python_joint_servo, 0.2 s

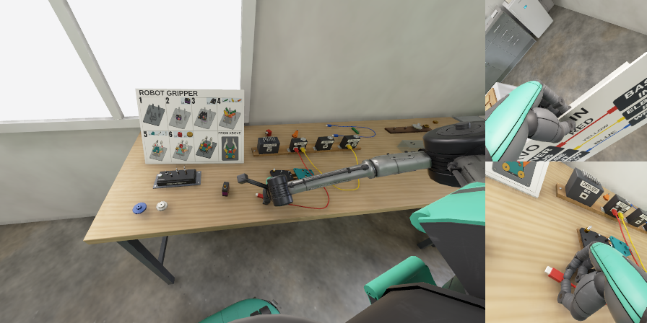R joints 81 66 -115 124 25 -74 123, 409 -264 -4, 5 8 -100, 76 -65 -1, 0, tips 17 38 106, 19 51 108, 6 44 68, -10 41 61, -21 40 55. L joints 97 140 -56 112 86 -101 32, 104 623 380, -7 -14 -99, -45 -88 15, 0, tips 16 -39 125, 23 -52 126, 4 -51 125, -13 -51 122, -27 -53 109. Torso joints 293. Base. Camera 111 -32 532, 66 -29 -69, -38 -93 3
right.servo_j([1.415, 1.144, -2.009, 2.164, 0.431, -1.298, 2.146])
right.gripper.move(0.000)
right.move_thumb(0.017, 0.038, 0.106)
right.move_index(0.019, 0.051, 0.108)
right.move_middle(0.006, 0.044, 0.068)
right.move_ring(-0.010, 0.041, 0.061)
right.move_little(-0.021, 0.040, 0.055)
left.servo_j([1.697, 2.439, -0.972, 1.961, 1.493, -1.759, 0.558])
left.gripper.move(0.000)
left.move_thumb(0.016, -0.039, 0.125)
left.move_index(0.023, -0.052, 0.126)
left.move_middle(0.004, -0.051, 0.125)
left.move_ring(-0.013, -0.051, 0.122)
left.move_little(-0.027, -0.053, 0.109)
torso.move(0.293)
base.move(0.000, 0.000, 0.000)

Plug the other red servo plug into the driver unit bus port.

right.servo_j([1.426, 1.153, -1.997, 2.178, 0.453, -1.321, 2.147])
right.move_thumb(0.018, 0.045, 0.103)
right.move_index(0.020, 0.045, 0.104)
right.move_middle(0.006, 0.044, 0.066)
right.move_ring(-0.010, 0.041, 0.058)
right.move_little(-0.021, 0.039, 0.054)
left.servo_j([1.696, 2.439, -0.969, 1.960, 1.494, -1.761, 0.559])
left.move_thumb(0.016, -0.058, 0.117)
left.move_index(0.019, -0.038, 0.120)
left.move_middle(0.004, -0.049, 0.124)
left.move_ring(-0.012, -0.048, 0.121)
